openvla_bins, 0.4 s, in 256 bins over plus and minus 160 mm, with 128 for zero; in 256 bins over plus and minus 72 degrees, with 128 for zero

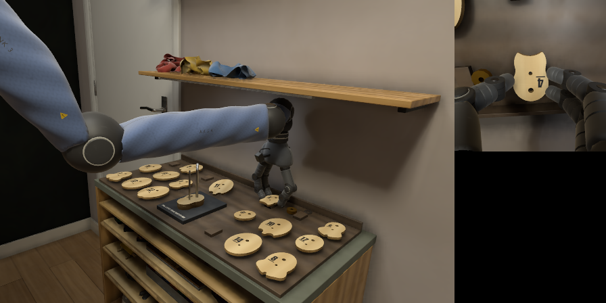R 142 138 991, -3 96 29, -60 -25 76, 46, tips 0 -35 176, 15 33 178, -15 34 178. Base. Camera 441, 4 -96 -28

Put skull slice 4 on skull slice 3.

128 119 125 128 128 128 52 128 128 128 128 128 128 128 128 128 128 128 128
